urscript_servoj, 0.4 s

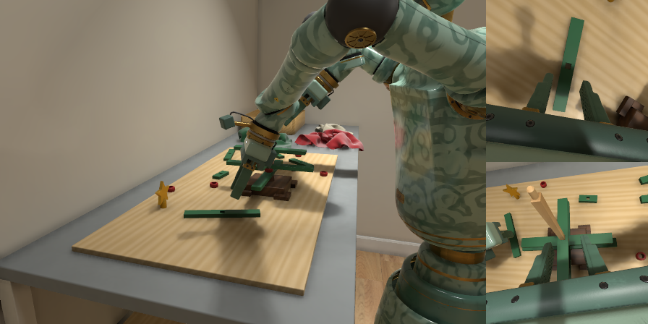R joints 134 15 -104 130 -142 105 86, 455 -36 206, 68 -4 -74, -5 -100 1, 40. L joints 128 28 -130 110 -123 67 76, 564 159 76, 41 6 -91, 14 -99 0, 40. Torso joints 228. Base. Camera 467 888 341, 11 -96 -26, -99 -11 0
servoj([2.3367, 0.2634, -1.8084, 2.2730, -2.4710, 1.8319, 1.4994]) # right
rq_move(162) # right
servoj([2.2415, 0.4945, -2.2631, 1.9240, -2.1451, 1.1614, 1.3188]) # left
rq_move(161) # left
set_torso([0.228])
set_base([0.000, 0.000, 0.0000])

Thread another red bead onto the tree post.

servoj([2.4133, 0.7079, -1.7000, 2.4063, -2.2816, 1.6221, 1.0638]) # right
servoj([2.2418, 0.4936, -2.2629, 1.9241, -2.1453, 1.1622, 1.3194]) # left
set_base([0.000, 0.000, 0.0002])
